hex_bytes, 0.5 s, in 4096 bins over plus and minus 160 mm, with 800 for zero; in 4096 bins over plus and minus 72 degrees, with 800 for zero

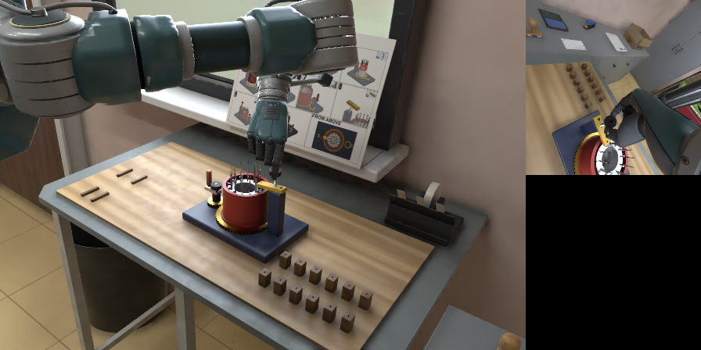R 41 448 847, 0 100 1, -10 1 -100, 9, tips 15 32 124, 16 66 125, 6 45 63, -10 42 56, -22 42 51. Base. Camera 636, 2 48 88, 100 -4 0

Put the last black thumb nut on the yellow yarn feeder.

8137E58597F4807800FFF800800800800800800800800800800800800800800800800800800
